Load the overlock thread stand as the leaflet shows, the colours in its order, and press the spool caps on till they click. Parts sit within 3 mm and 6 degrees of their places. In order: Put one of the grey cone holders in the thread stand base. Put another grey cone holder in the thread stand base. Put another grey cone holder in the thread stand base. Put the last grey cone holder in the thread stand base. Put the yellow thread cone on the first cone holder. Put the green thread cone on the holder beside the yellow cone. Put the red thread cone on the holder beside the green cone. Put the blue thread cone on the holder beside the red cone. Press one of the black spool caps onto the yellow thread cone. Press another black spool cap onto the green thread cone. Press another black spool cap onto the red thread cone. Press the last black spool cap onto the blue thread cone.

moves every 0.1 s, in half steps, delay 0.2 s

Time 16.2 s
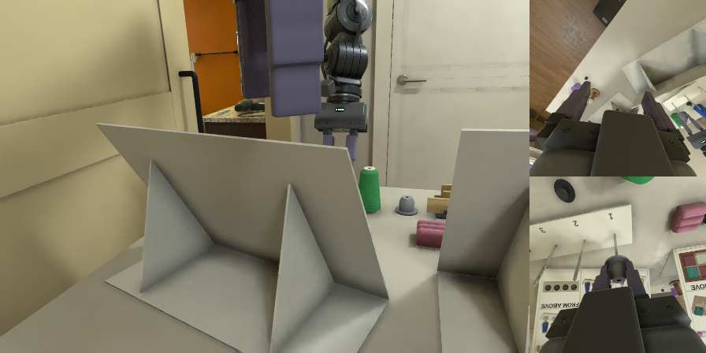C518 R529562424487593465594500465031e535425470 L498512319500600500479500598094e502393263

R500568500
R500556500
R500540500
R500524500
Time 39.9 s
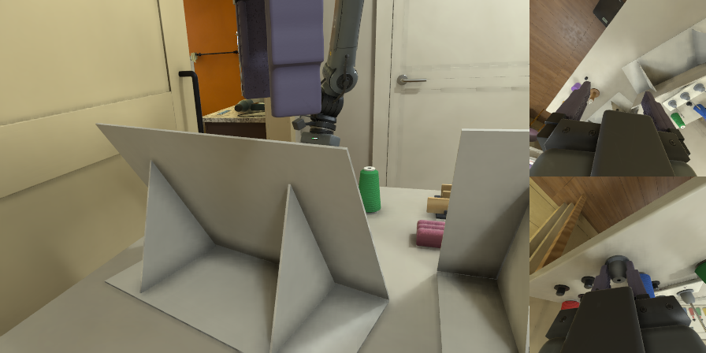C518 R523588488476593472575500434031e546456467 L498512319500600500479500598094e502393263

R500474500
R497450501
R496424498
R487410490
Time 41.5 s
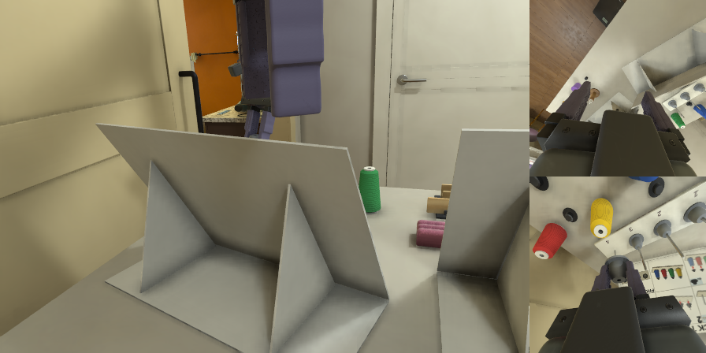C518 R487551457476593472575500434031e530415468 L498512319500600500479500598094e502393263

R462512467
R481516483
hold
hold
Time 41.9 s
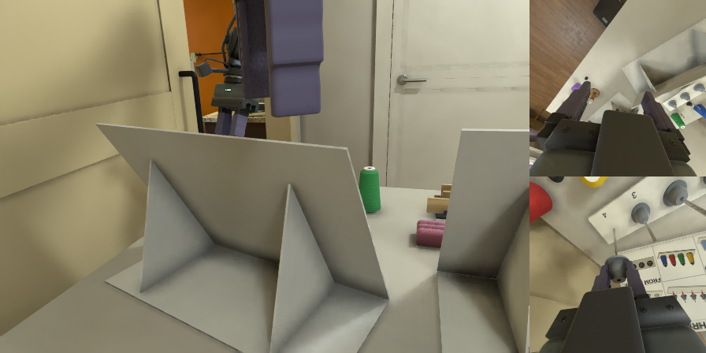C518 R473551446476593472575500434031e531421469 L498512319500600500479500598094e502393263

hold
hold
hold
R501506503
R501514503
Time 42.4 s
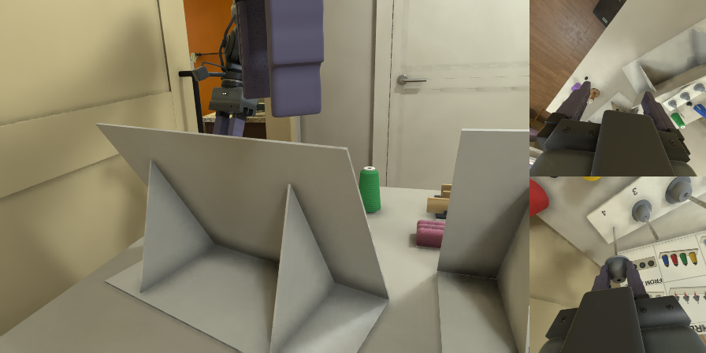C518 R473552445476593472575500434031e531423469 L498512319500600500479500598094e502393263

R500518500
R500520500
R500524500
R500532500
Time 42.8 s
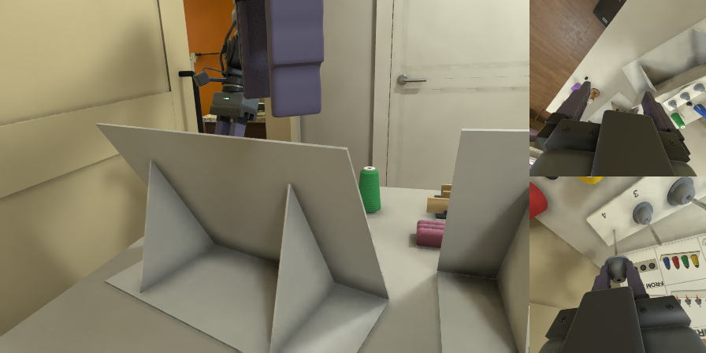C518 R473554445476593472575500434031e532426470 L498512319500600500479500598094e502393263

R500548500
R500564500
R500574500
R500576500
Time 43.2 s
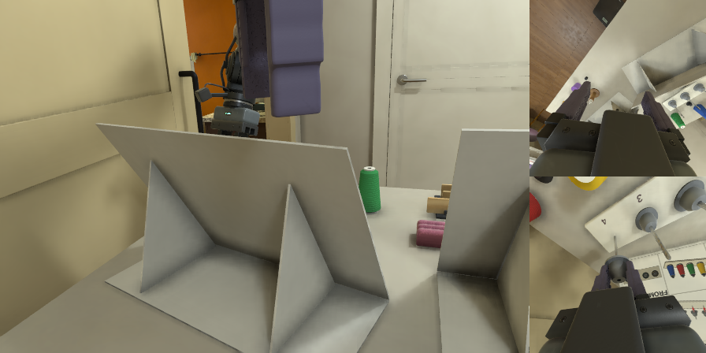C518 R473562446476593472575500434031e534436470 L498512319500600500479500598094e502393263

R500568500
R500556500
R499540502
R500526500
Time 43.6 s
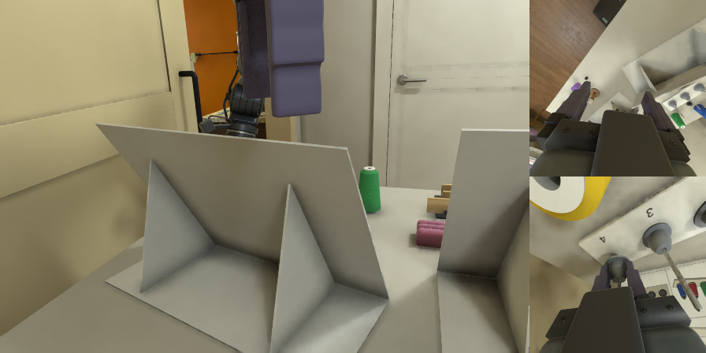C518 R473580445476593472575500434031e537454466 L498512319500600500479500598094e502393263

R500512500
hold
hold
R500502500500500500537
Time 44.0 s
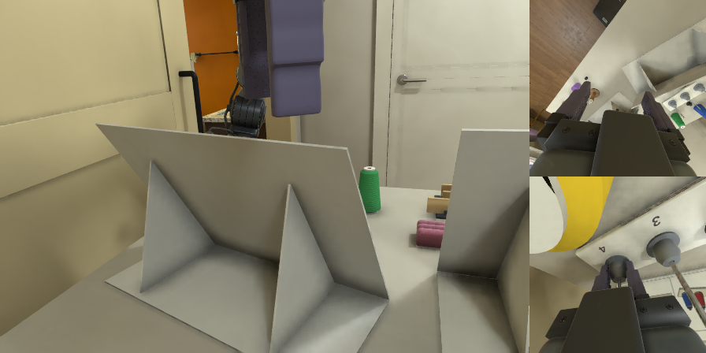C518 R473584445476593472575500434031e537460463 L498512319500600500479500598094e502393263

hold
hold
hold
hold
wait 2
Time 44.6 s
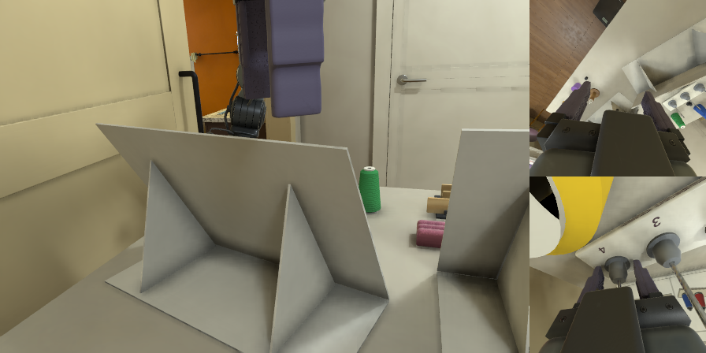C518 R473585445476593472575500434062e537461463 L498512319500600500479500598094e502393263

hold
R499492502
R503478503
R511466515505494498500
R524458530512488492500
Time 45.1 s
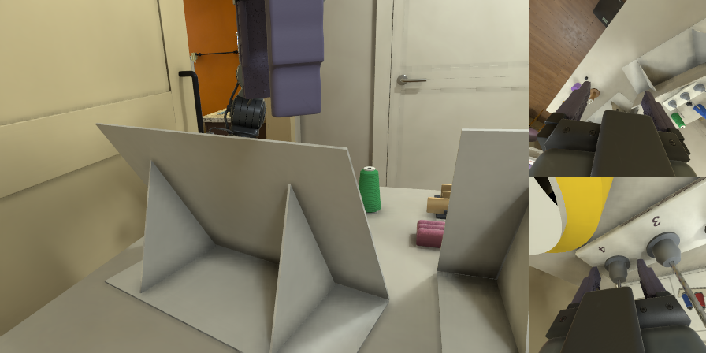C518 R473584445476593472575500434068e537460463 L498512319500600500479500598094e502393263

R534456543517484490500
R542458550520480489500
R547460554521478487500
R543458557521476487500
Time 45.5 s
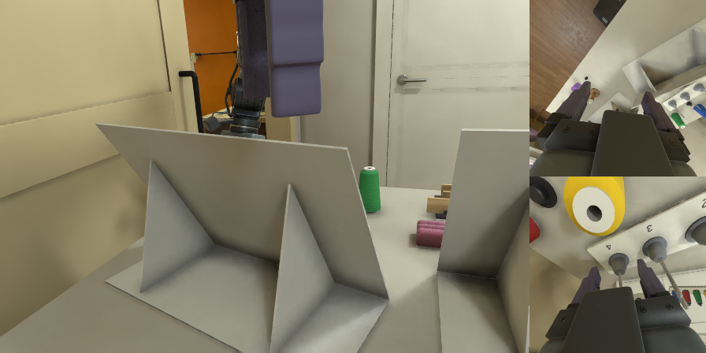C518 R477575451482596478580502440068e536448467 L498512319500600500479500598094e502393263

R542460555519478486500
R539464551519480486500
R531470541515484489500
R523478529511488494500
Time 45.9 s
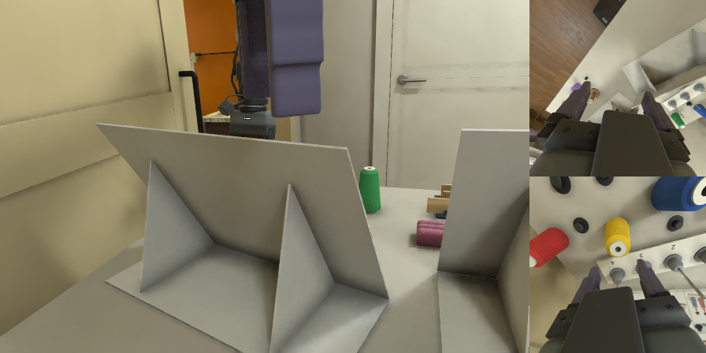C518 R486567462492599490589502454068e534435470 L498512319500600500479500598094e502393263

R515488517506494496500
hold
R500498500
hold
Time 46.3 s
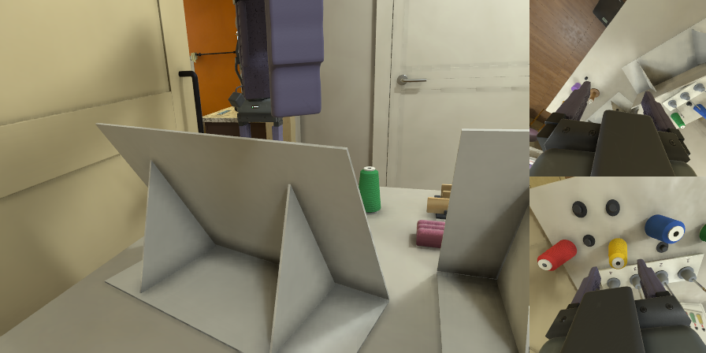C518 R492561471500600500593500464068e533428470 L498512319500600500479500598094e502393263

hold
R500518500
R500536500
R501552498
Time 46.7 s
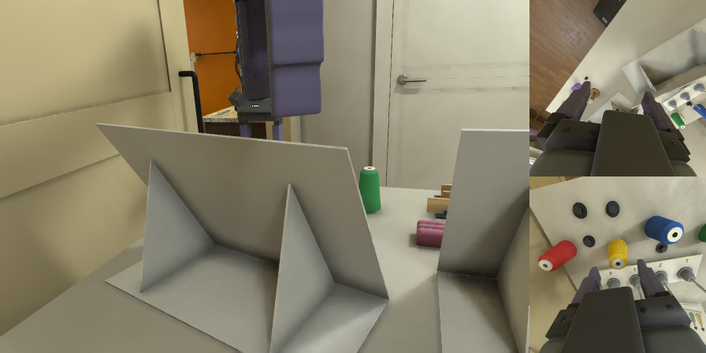C518 R492561471500600500593500464068e533428470 L498512319500600500479500598094e502393263

R500558500
R500550500
R498534499
R500516500
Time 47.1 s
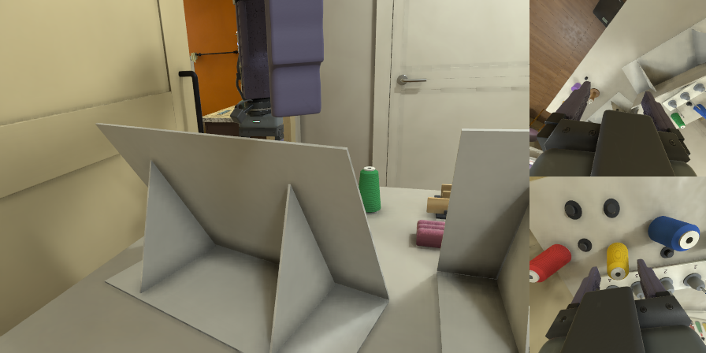C518 R493571471500600500593500464068e535440469 L498512319500600500479500598094e502393263

R500504500
hold
hold
R500500500500500500460
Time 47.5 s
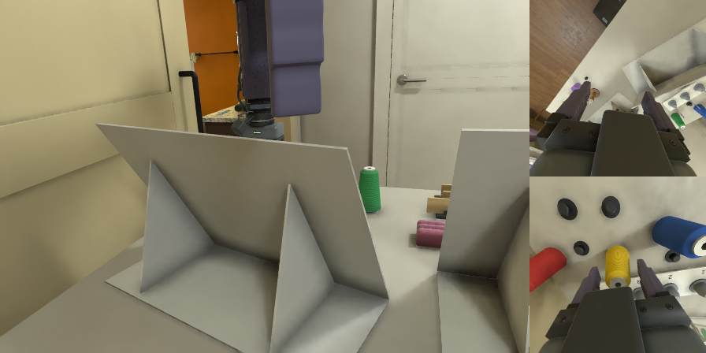C518 R493576471500600500593500464068e536445468 L498512319500600500479500598094e502393263

R500500500500500500460
R500500500500500500460
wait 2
R500500500500500500460
R500500500500500500460
R500500500500500500490
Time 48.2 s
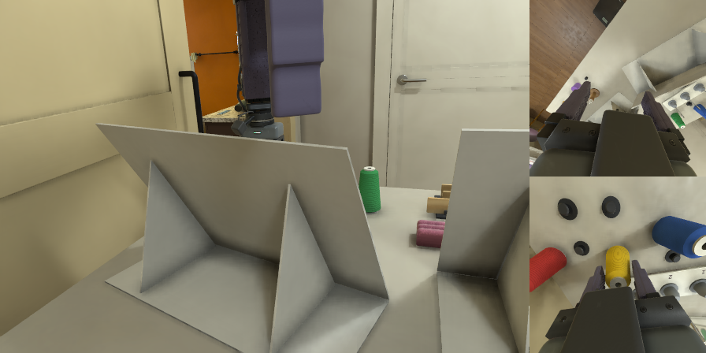C518 R493576471500600500593500464050e536445468 L498512319500600500479500598094e502393263

R500498500500500500490
R503486497500500500490
R506468492
R518452477
R533442457
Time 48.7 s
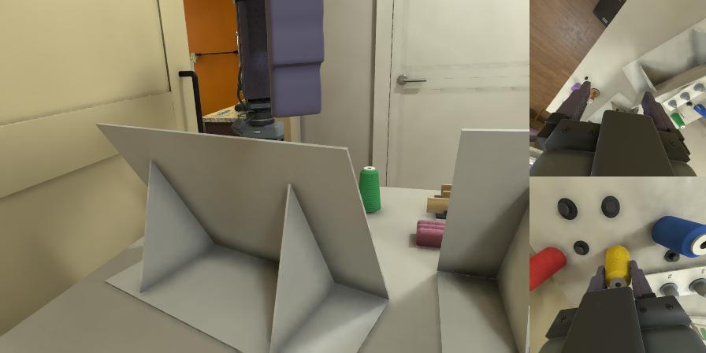C518 R493576470500600500593500464043e536444469 L498512319500600500479500598094e502393263

R546442441
R554446434
R556448428
R556448428
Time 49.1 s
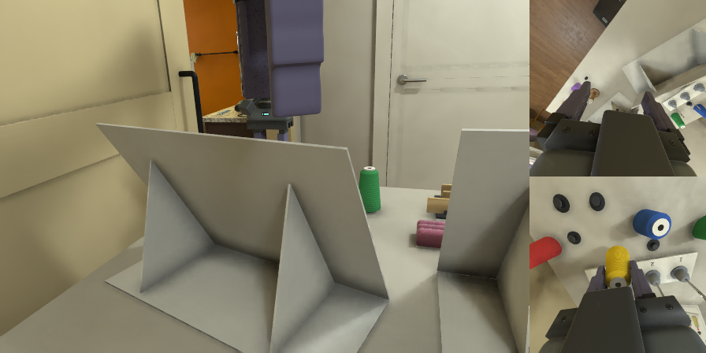C518 R498565463500600500593500464043e532426470 L498512319500600500479500598094e502393263

R553448429
R553448429
R553448429
R555450432
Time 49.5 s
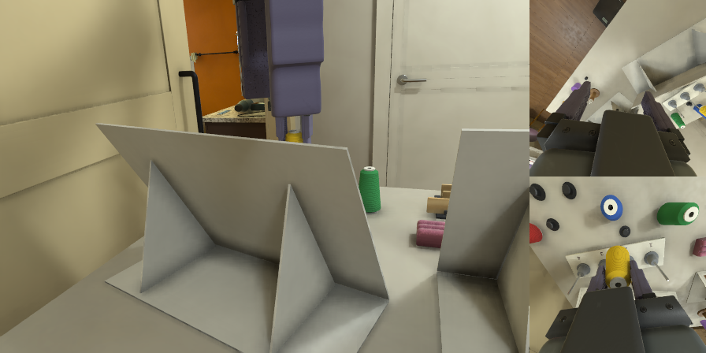C518 R512551446500600500593500464043e529411467 L498512319500600500479500598094e502393263

R552454433
R548464438
R534488456
R521510476
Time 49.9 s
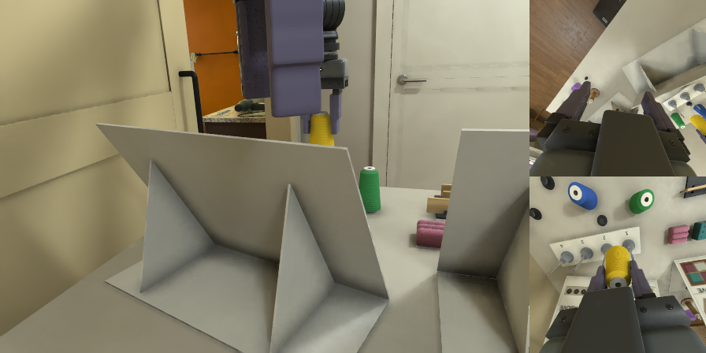C518 R523540430500600500593500464043e528402465 L498512319500600500479500598094e502393263

R509512489
hold
hold
hold
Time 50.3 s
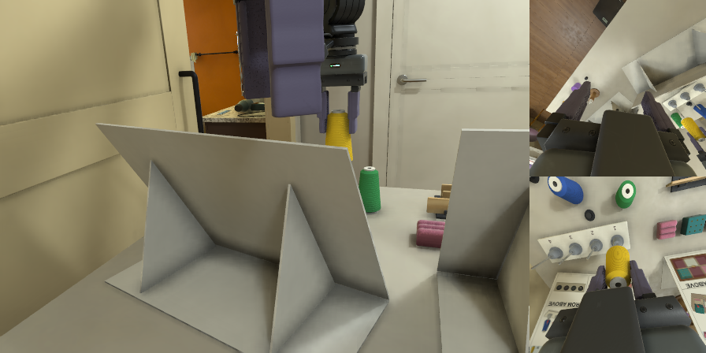C518 R529540424500600500593500464043e528406466 L498512319500600500479500598094e502393263

R498510499
R498522499
R500542500
R500560500
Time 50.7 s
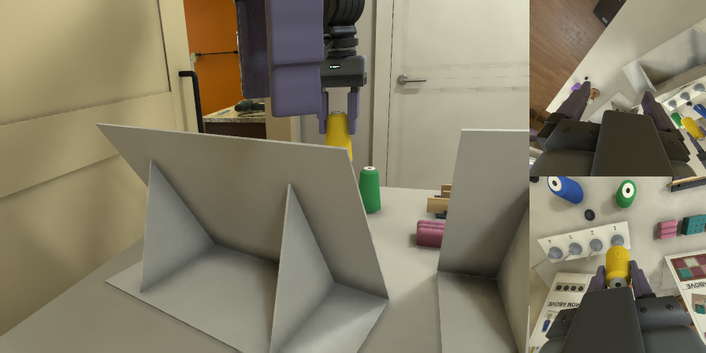C518 R529540424500600500593500464043e528407466 L498512319500600500479500598094e502393263

R501572498
R500574500
R500562500
R500546500
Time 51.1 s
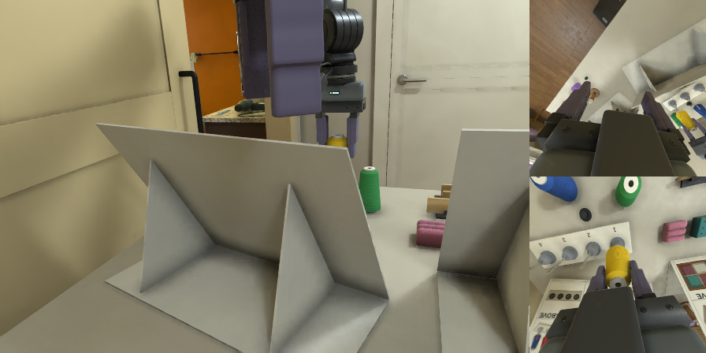C518 R528551424500600500593500464043e532421469 L498512319500600500479500598094e502393263

R500534500
R500526500
R500524500
R499524502
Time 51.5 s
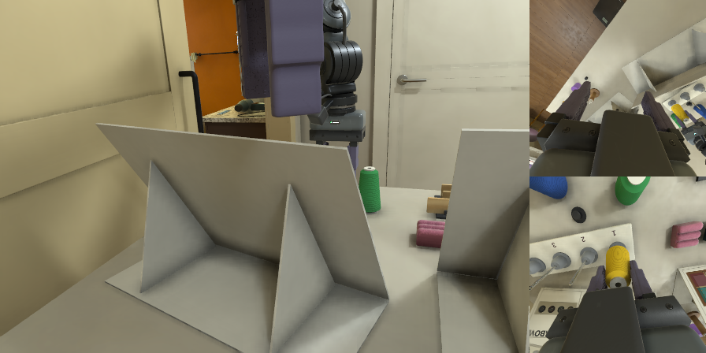C518 R528565424500600500593500464043e536434470 L498512319500600500479500598094e502393263

R500522500
R500520500
hold
R500502500
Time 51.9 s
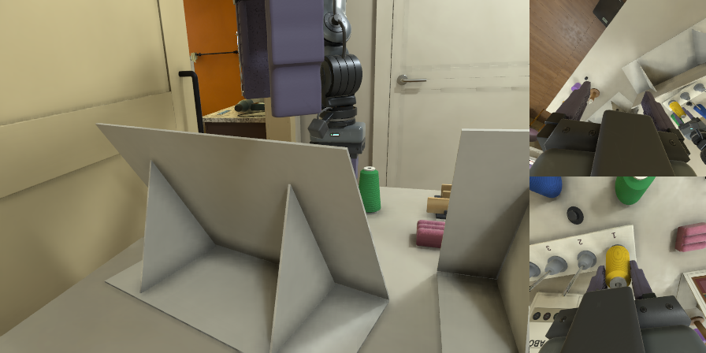C518 R528570424500600500593500464043e538439470 L498512319500600500479500598094e502393263

hold
hold
R500500500500500500525
hold
hold
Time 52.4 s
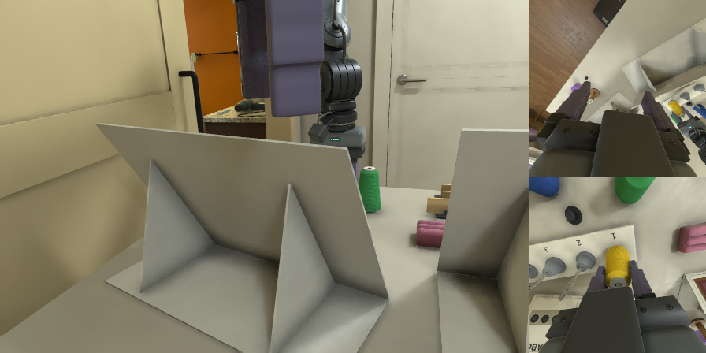C518 R529572424500600500593500464043e538440470 L498512319500600500479500598094e502393263

hold
hold
hold
hold
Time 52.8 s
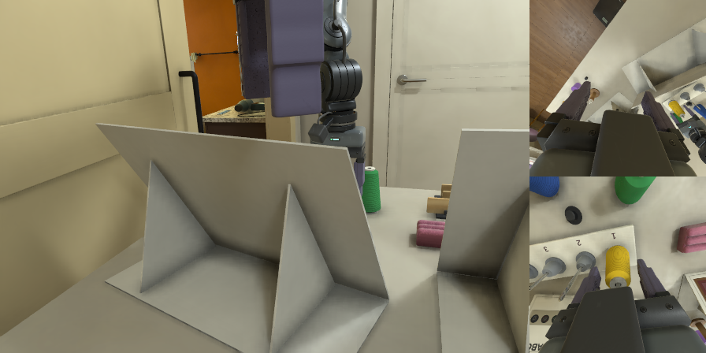C518 R529572424500600500593500464068e538440470 L498512319500600500479500598094e502393263

R500488500
R500472500
R502452505
R512440514
R531452535
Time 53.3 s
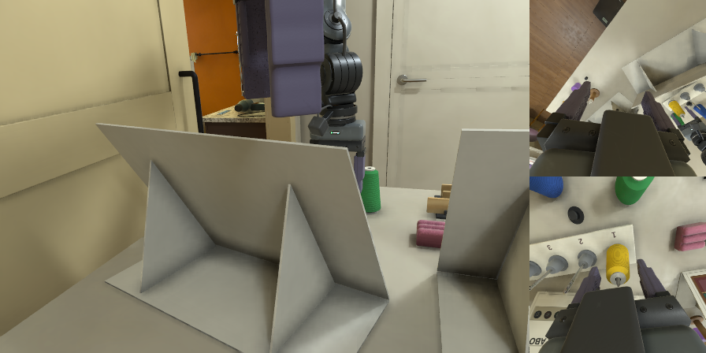C518 R529569424500600500593500464068e537437470 L498512319500600500479500598094e502393263

R549474555
R557494565
R558506568
R556510563
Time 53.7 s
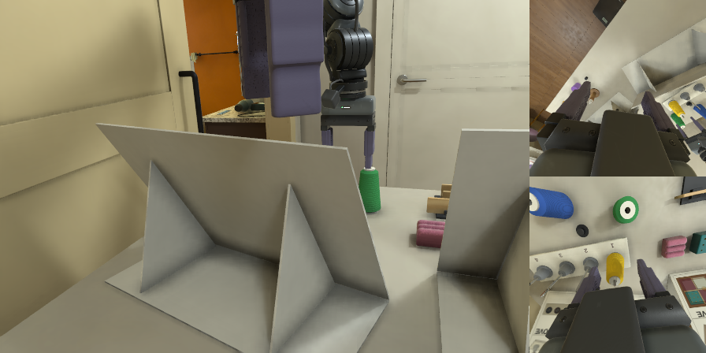C518 R536559433500600500593500464068e532422470 L498512319500600500479500598094e502393263

R549510555
R537508541
R523506527
R512502514
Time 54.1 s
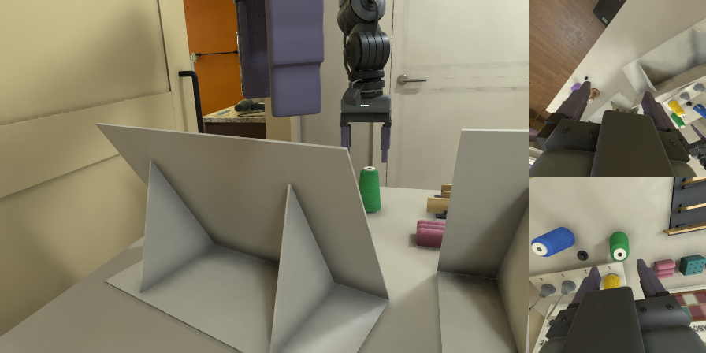C518 R547560445500600500593500464068e531420469 L498512319500600500479500598094e502393263

hold
R500500500
hold
R500504500
R500516500
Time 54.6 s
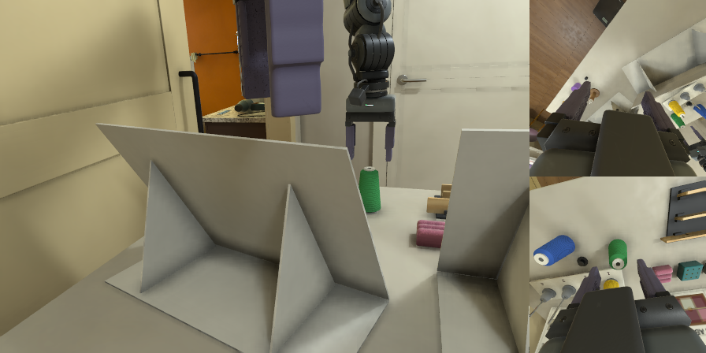C518 R550561448500600500593500464068e532420469 L498512319500600500479500598094e502393263

R501534498
R499550497
R498558499
R500550500
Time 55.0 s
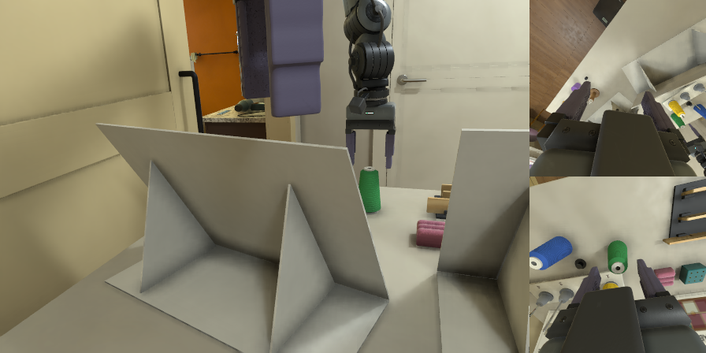C518 R550566448500600500593500464068e534424470 L498512319500600500479500598094e502393263

R500534500
R500516500
hold
hold
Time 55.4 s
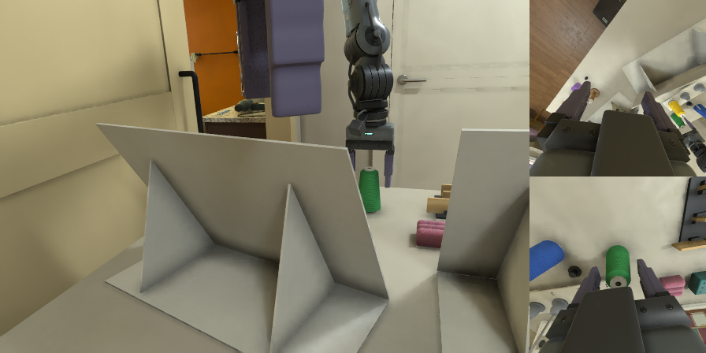C518 R550576448500600500593500464068e539434471 L498512319500600500479500598094e502393263

R500500500500498500460
R500500500500498500460
R500500500500500500460
R500500500500502500460
R500500500500500500460
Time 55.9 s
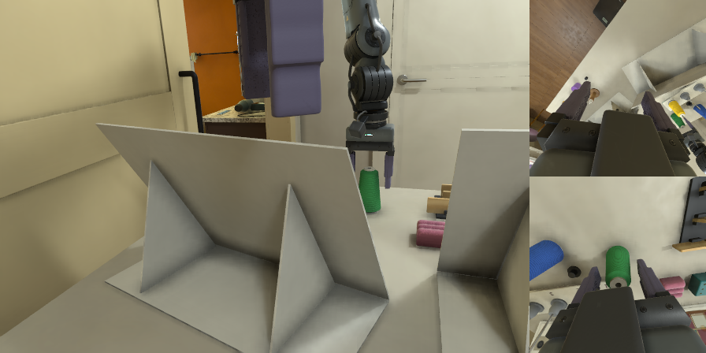C518 R550576448500600500594500465063e539434471 L498512319500600500479500598094e502393263

R500500500500500500490
R500498500500500500490
R500484500500500500490
R496466498
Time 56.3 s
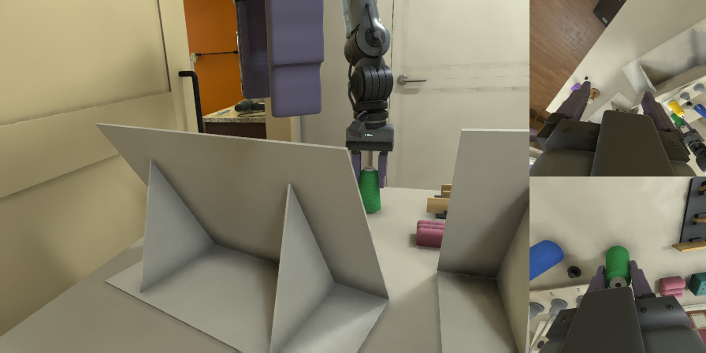C518 R550576448500600500593500464042e539434471 L498512319500600500479500598094e502393263

R486442496
R476422490
R458418482
R442424473
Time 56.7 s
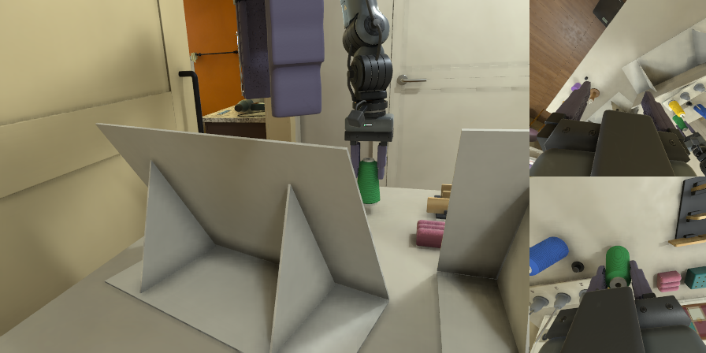C518 R549571448500600500593500464042e535427470 L498512319500600500479500598094e502393263

R427434467
R421442467
R417448465
R417452465
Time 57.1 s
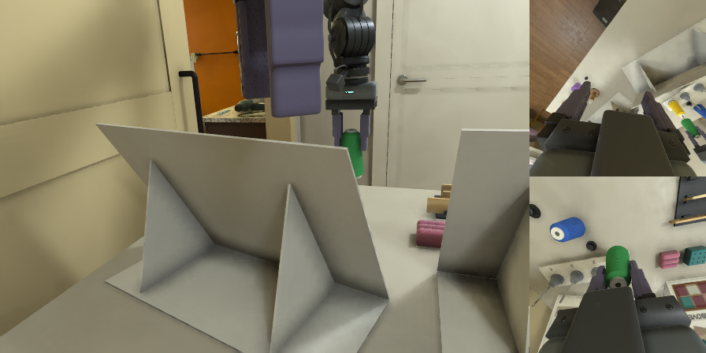C518 R537552442500600500593500464042e527410467 L498512319500600500479500598094e502393263

R419458466
R425466467
R443486476
R467506486
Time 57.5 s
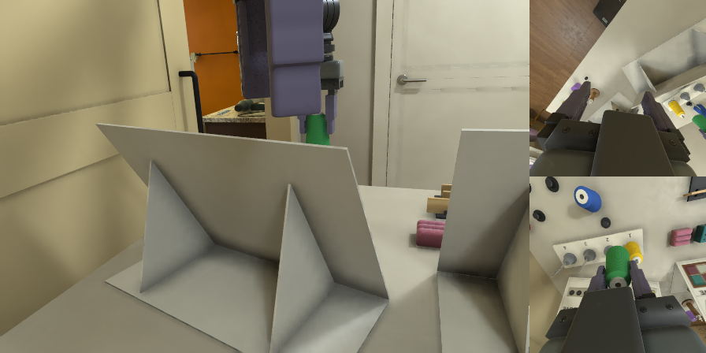C518 R519541434500600500593500464042e525401463 L498512319500600500479500598094e502393263

R485510494
hold
hold
hold
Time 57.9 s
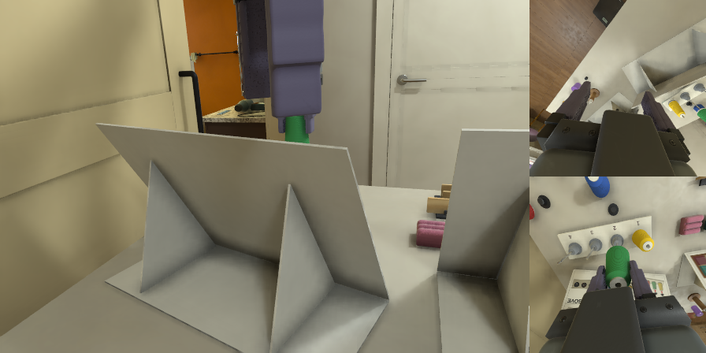C518 R510540431500600500593500464042e525404464 L498512319500600500479500598094e502393263

R499510502
R501522503
R502542501
R500560500
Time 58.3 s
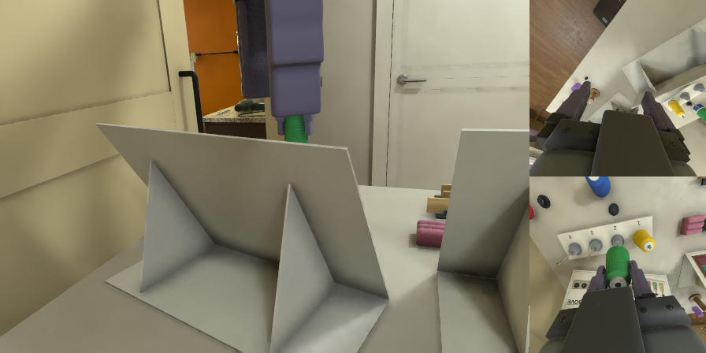C518 R510542431500600500593500464042e525405465 L498512319500600500479500598094e502393263

R500574500
R500574500
R501562498
R500546500
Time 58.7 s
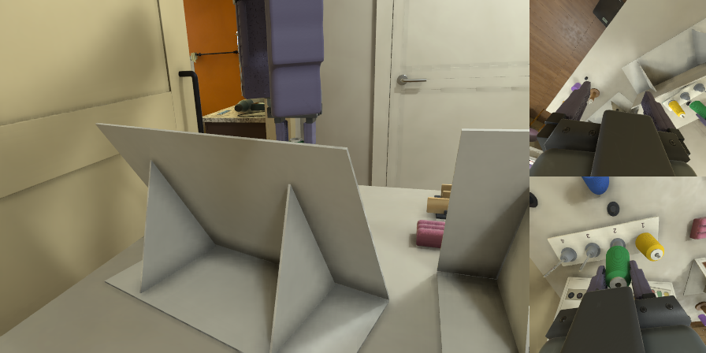C518 R510556431500600500593500464042e529421469 L498512319500600500479500598094e502393263

R497532501
R500524500
R500524500
R500524500
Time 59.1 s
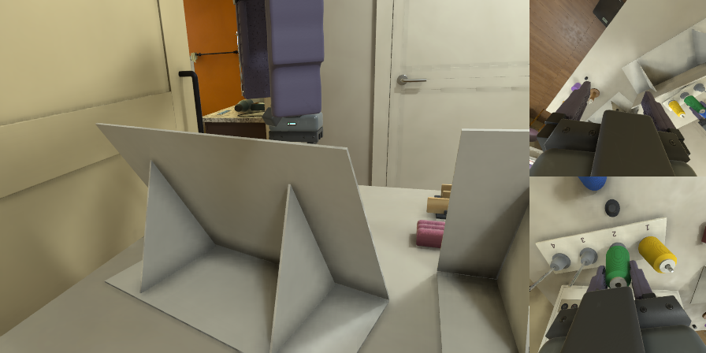C518 R510565431500600500593500464042e535435470 L498512319500600500479500598094e502393263

R500522500
R500520500
R500512500
hold
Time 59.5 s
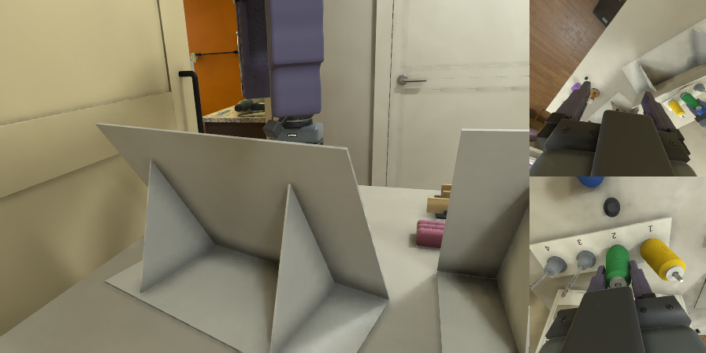C518 R510570431500600500593500464042e538441470 L498512319500600500479500598094e502393263

hold
hold
R500500500500500500526
hold
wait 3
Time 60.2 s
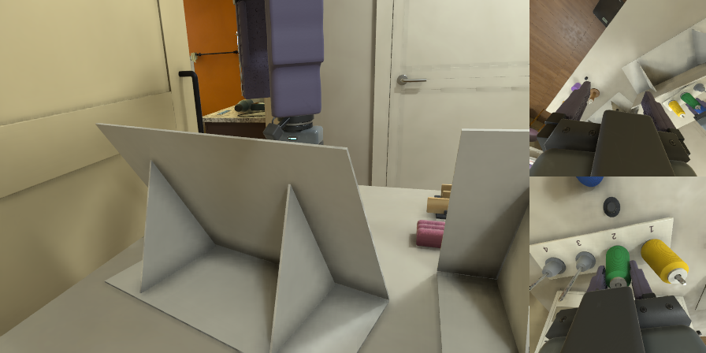C518 R510572431500600500593500464042e538443469 L498512319500600500479500598094e502393263

hold
R500490500
R500474500
R497450503
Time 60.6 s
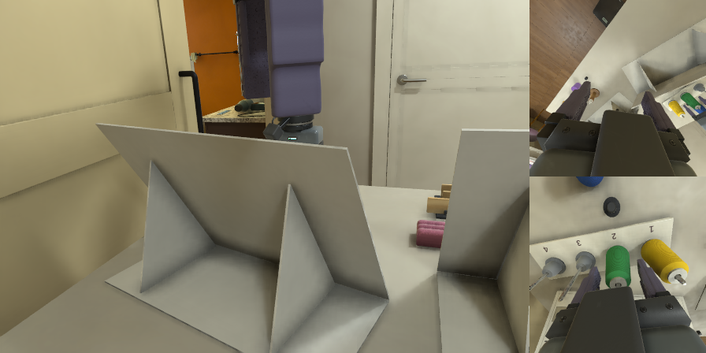C518 R510572431500600500593500464068e538443469 L498512319500600500479500598094e502393263

R495424507
R482422523
R458446549
R440476570
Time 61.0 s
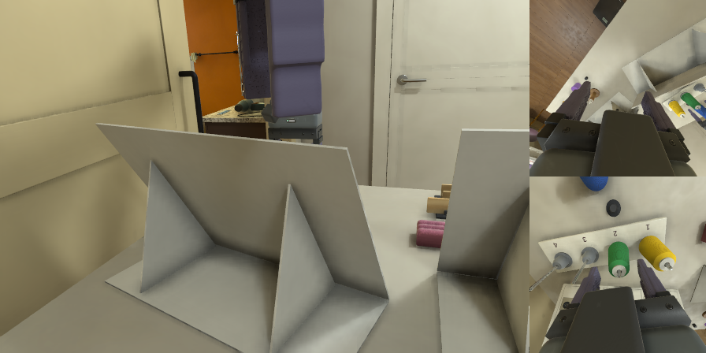C518 R510563431500600500593500464068e533430470 L498512319500600500479500598094e502393263

R432498580
R430510584
R429514583
R429514583502500501500
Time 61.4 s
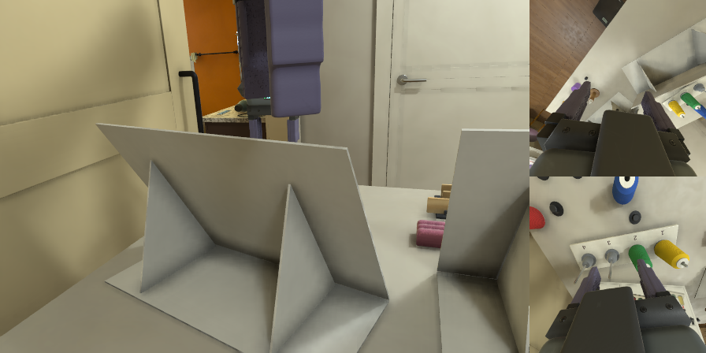C518 R498554446500600500593500464068e529420468 L498512319500600500479500598094e502393263

R428514585
R430514585
R430514584
R441512569
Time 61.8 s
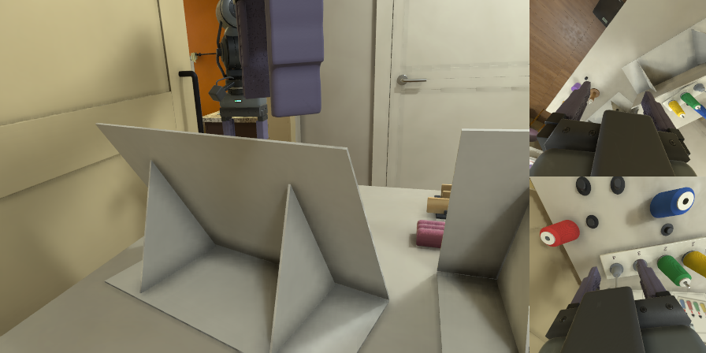C518 R482557464500600500593500464068e533433470 L498512319500600500479500598094e502393263

R457508545
R471506533
R474506530e462506486
R474506530500500500500e452488486
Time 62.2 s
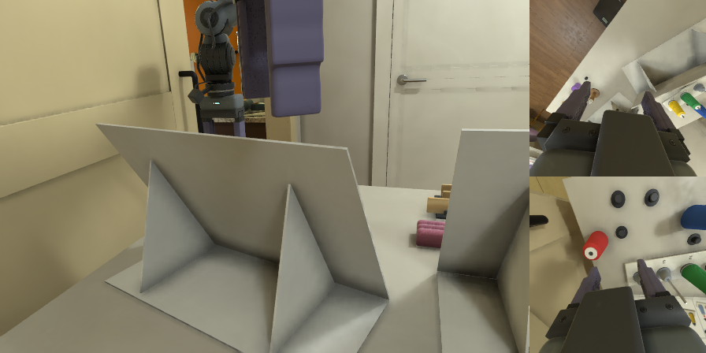C518 R470559478500600500593500464068e531452465 L498512319500600500479500598094e502393263

R472504532e449484483
R474504530e448488480
R481502525e459494483
R490500513
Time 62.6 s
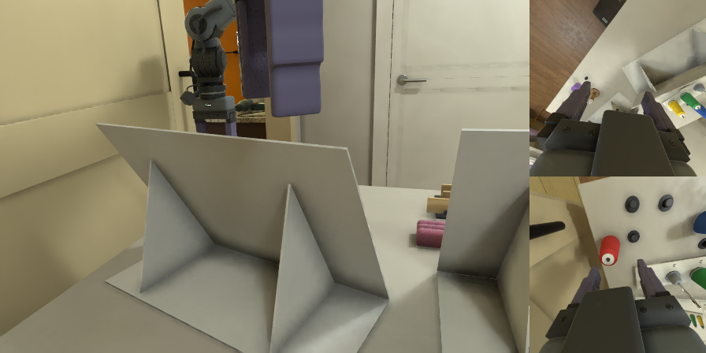C518 R464561485500600499593500464068e521452461 L498512319500600500479500598094e502393263

hold
hold
R500502500
R502516501
